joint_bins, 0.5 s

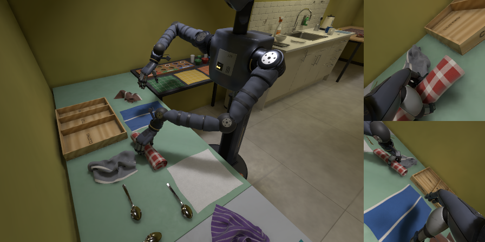R joints 45 97 -58 134 63 -46 38, 409 -343 212, 1 0 -100, 98 22 1, 96, tips 15 -12 123, 21 106 124, 4 107 125, -13 107 122, -28 105 102. L joints 46 4 -60 68 11 -67 54, 626 -19 25, 0 0 -100, -100 4 0, 47, tips 19 -12 124, 20 -75 125, 4 -73 125, -13 -73 122, -28 -70 110. Torso joints 749. Base. Camera 860 634 732, -47 -64 -61, -82 58 2

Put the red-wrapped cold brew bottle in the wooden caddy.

128 128 128 128 128 128 128 255 128 128 128 128 128 128 128 128 128 128 128 128 128 128 128 128 128 128 128 128 128 128 83 128 128 128 128 129 128 128 129 128 128 128 128 129 129 128 128 128 128 128
